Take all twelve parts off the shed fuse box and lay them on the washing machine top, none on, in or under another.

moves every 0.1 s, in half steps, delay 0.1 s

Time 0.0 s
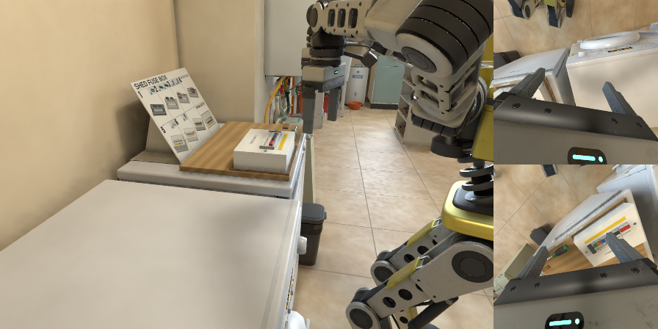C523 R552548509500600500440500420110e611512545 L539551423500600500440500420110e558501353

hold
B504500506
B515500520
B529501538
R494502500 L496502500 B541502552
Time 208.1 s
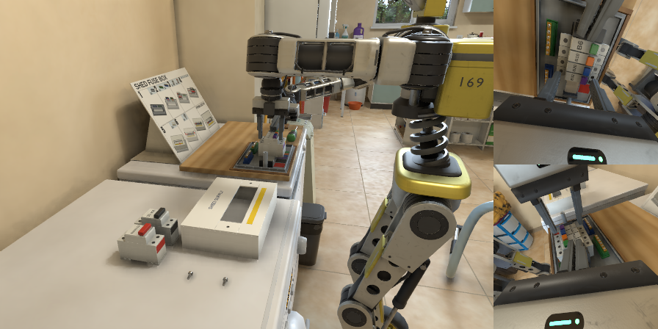C523 R520582518462536415409499541002e610547579 L517585500500600500597500477055e509516430

L500512500
L502510499
L500506500
hold
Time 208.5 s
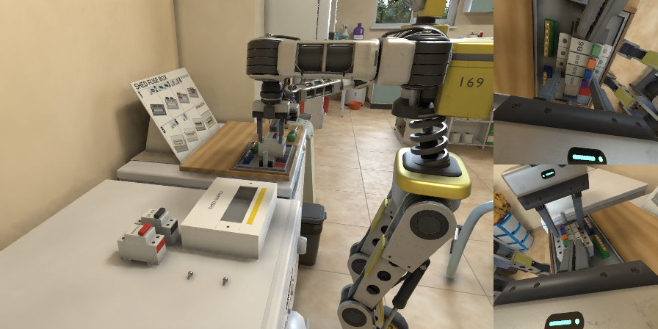C523 R520582518462536415409499541002e610547579 L517587500500600500597500477055e509516430

L500502500500500500460
L500502500500500500460
L500500500500500500460
L498500501500500500490
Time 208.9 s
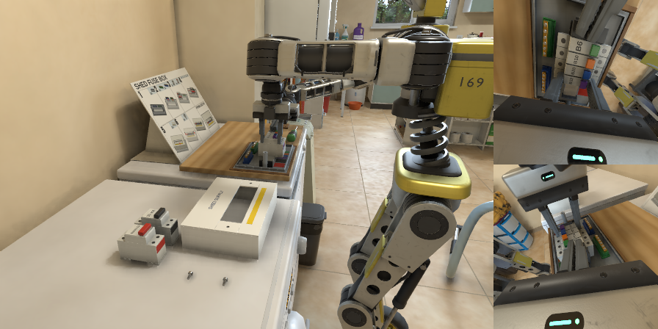C523 R520582518462536415409499541002e610547579 L517588500500600500597500477044e509517430

L498500501500500500490
L498500501500500500490
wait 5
L498498501
L498496501
L498492501
L498490501
L498486501
hold
L500494500
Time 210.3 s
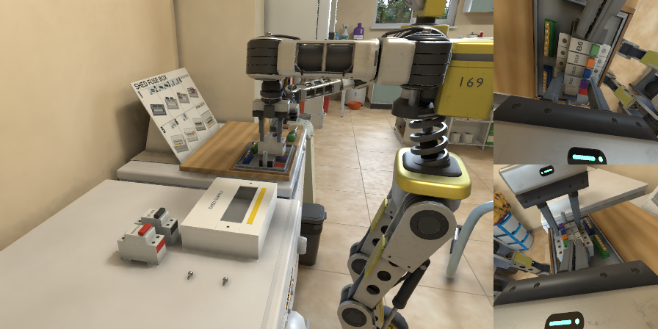C523 R520582518462536415409499541002e610547579 L517586500500600500597500477044e509516430

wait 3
L500500500
L499498498
L498490494
L495482491
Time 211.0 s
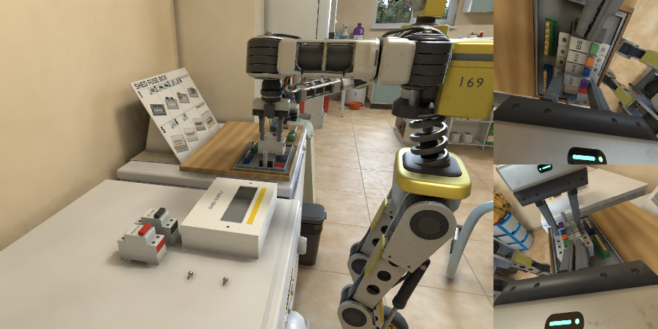C523 R520582518462536415409499541002e610547579 L517585500500600500597500476044e509515430

L495470489
L496460485
L495452481
L487450477
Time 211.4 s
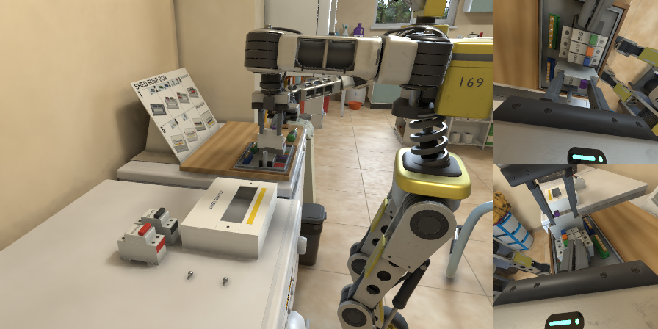C523 R520582518462536415409499541002e610547579 L516577496500600500597500477044e508511425

L480456466
L470464454
L458478439
L449490429e497492430
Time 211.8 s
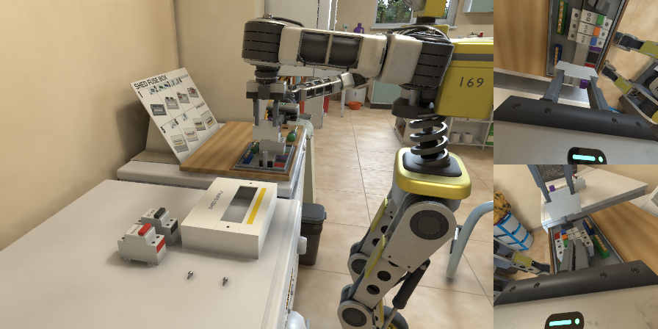C523 R520582518462536415409499541002e610547579 L511569489500600500597500476044e508508418

L440500419e500496421
L436504414e505498422
L433506411
L433504411
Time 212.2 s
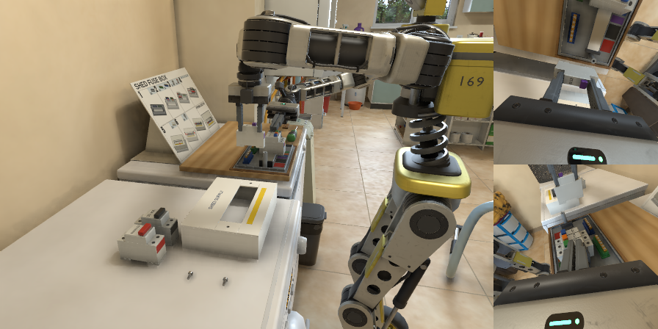C523 R520582518462536415409499541002e610547579 L499569471500600500597500476044e508507402

L433504411
L434502413
L434504413
L433506411
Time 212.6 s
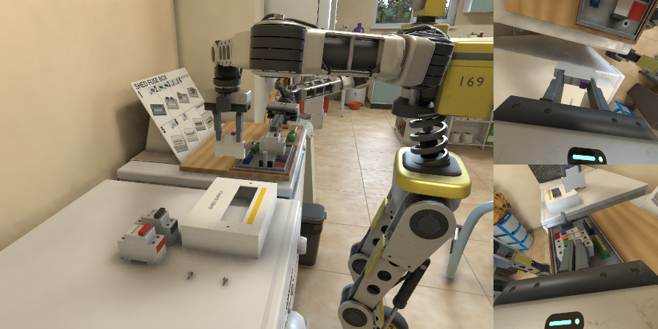C523 R520582518462536415409499541002e610547579 L485570452500600500597500476044e511508387

L433506411
L434504413
L434504415
L434506415e512500478
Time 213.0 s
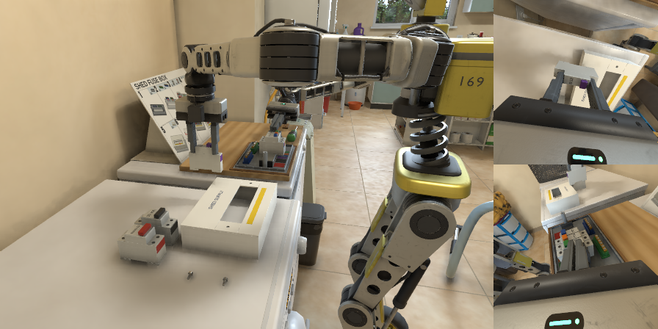C523 R520582518462536415409499541002e610547579 L469571431500600500597500476044e515511376

L437510416
L442516421
L453530430
L463540442
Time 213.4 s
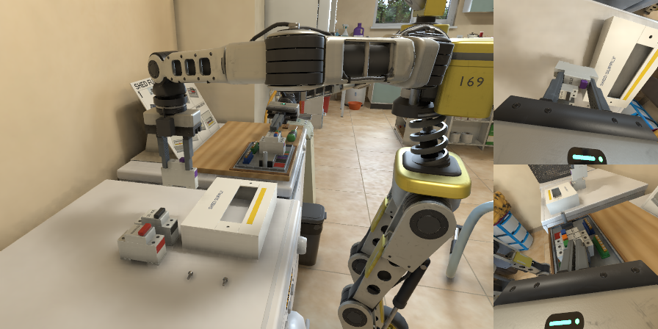C523 R520582518462536415409499541002e610547579 L457575414501600500597500477044e516513374

L475550457
L485554469
L493552481
L495546489
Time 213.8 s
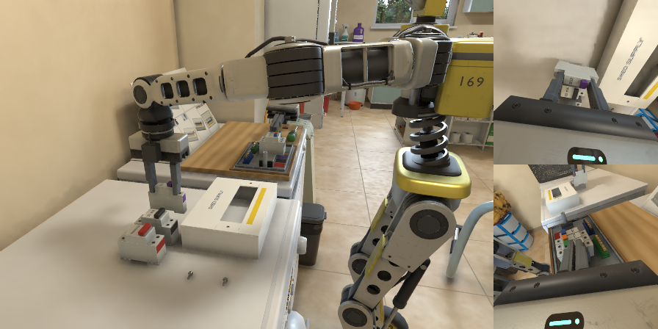C523 R520582518462536415409499541002e610547579 L453586406500600500597500476044e516517374

L496536495
L499528498
L500518500
L500512500
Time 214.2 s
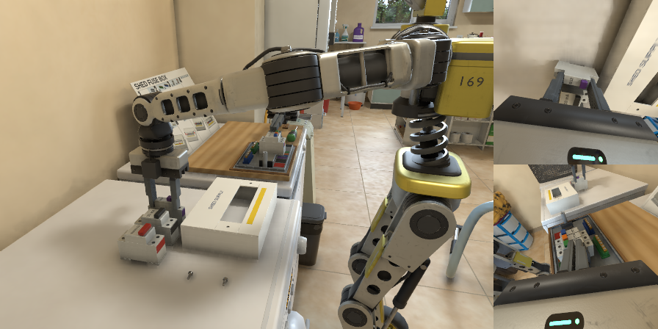C523 R520582518462536415409499541002e610547579 L453593405500600500597500477044e516520375

L498506501
hold
hold
hold
L501500502500500500516
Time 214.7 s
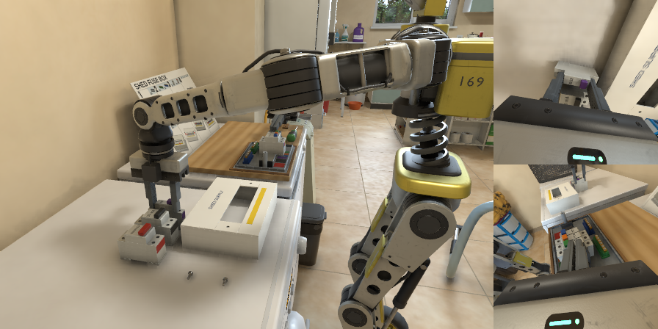C523 R520582518462536415409499541002e610547579 L453593405500600500597500477044e516520375

hold
hold
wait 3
L500496500
L500490500
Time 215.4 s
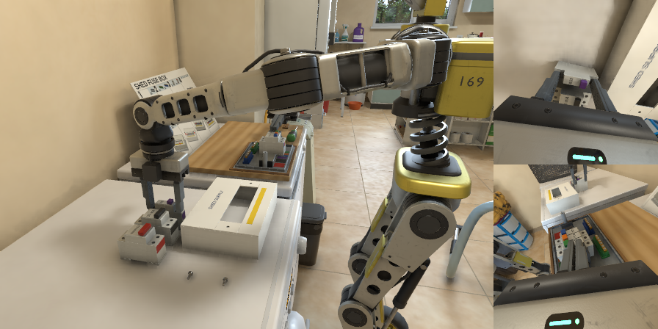C523 R520582518462536415409499541002e610547579 L453593406500600500597500477060e516520375

L500480500
L501474502
L508468512
L518466528
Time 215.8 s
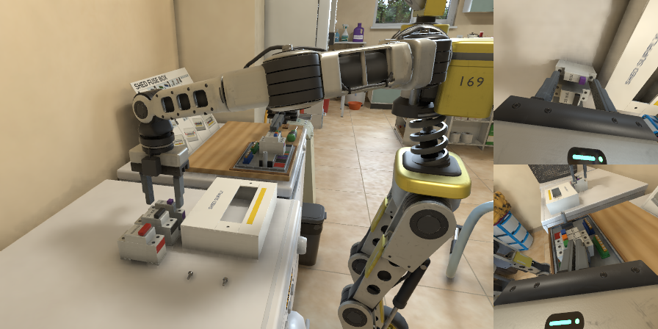C523 R520582518462536415409499541002e610547579 L453589406500600500597500477060e516518374

L530468546
Re500500500 L540476559e501482498
L548484574e497484505
L558488585e493488512
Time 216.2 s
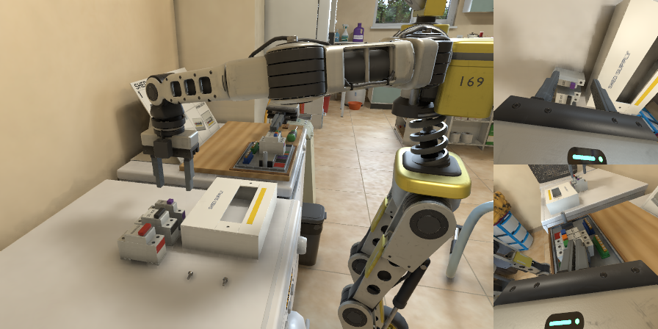C523 R520582518462536415409499541002e610547579 L460583416500600500597500477060e517514373

L561490591
L561490591
L561492591
L563492590
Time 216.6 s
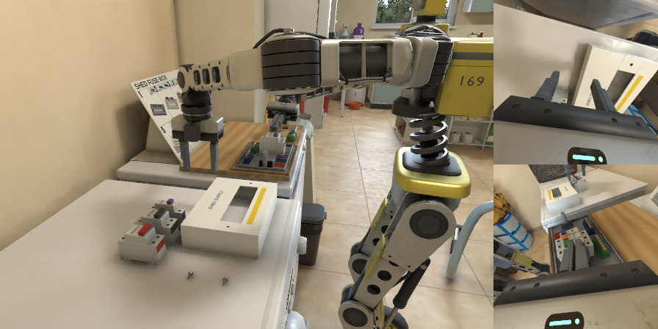C523 R520582518462536415409499541002e610547579 L471581433500600500597500477060e515513377

L563492590
L561492589e481488551
L561492589
L563492590
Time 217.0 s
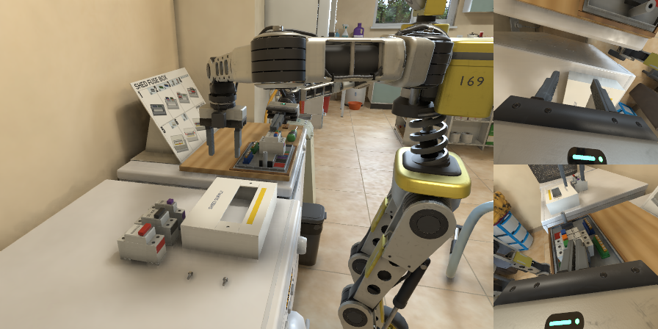C523 R520582518462536415409499541002e610547579 L486579454500600500597500477060e510511389

L563492590
L561492591
L559492591
L559492589
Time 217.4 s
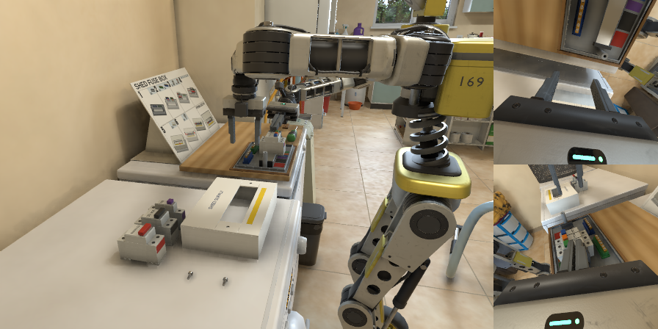C523 R520582518462536415409499541002e610547579 L500577474500600500597500477060e507511405

L556494588
L553496585
L547504578
L539512570e513504573
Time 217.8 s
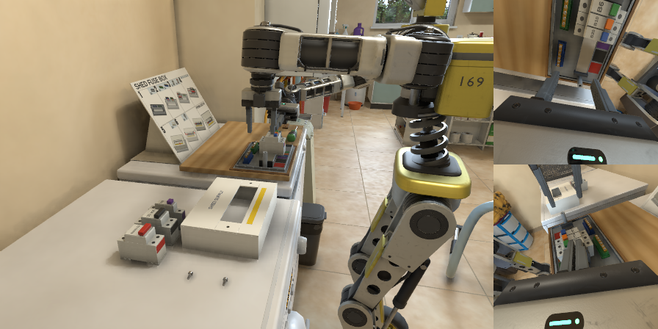C523 R520582518462536415409499541002e610547579 L512575492500600500597500477060e508511423

L527520557e513506561
L518524543
L510526526
L504522515
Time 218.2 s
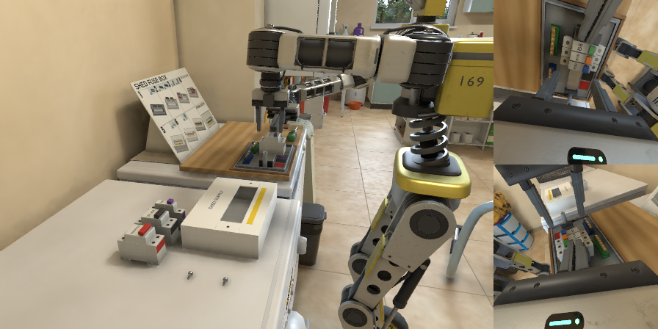C523 R520582518462536415409499541002e610547579 L517580503500600500597500477060e510513433

L500516506
L499510502
hold
hold
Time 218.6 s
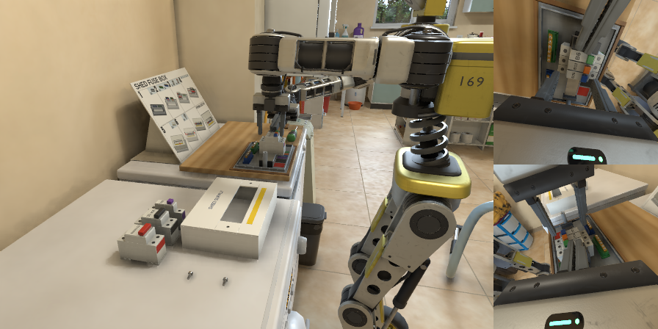C523 R520582518462536415409499541002e610547579 L518583504500600500597500477060e510515434

hold
L498502501500500500497
L500506500500500500495
L500512500
L502516499
